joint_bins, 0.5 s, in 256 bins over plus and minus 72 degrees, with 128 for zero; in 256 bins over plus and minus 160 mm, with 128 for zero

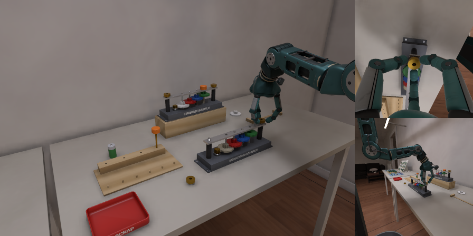R joints 7 -5 105 -9 -60 -166, 412 -58 909, 0 0 -100, -94 34 0, 29, tips 0 -24 152, 20 11 151, -19 11 151. Torso joints 840. Base. Camera -151 546 1257, 83 -39 -40, -44 -90 -3

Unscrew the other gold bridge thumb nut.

119 132 124 97 113 179 60 128 127 128 129 129 129 126 129 129 128 128 128 128
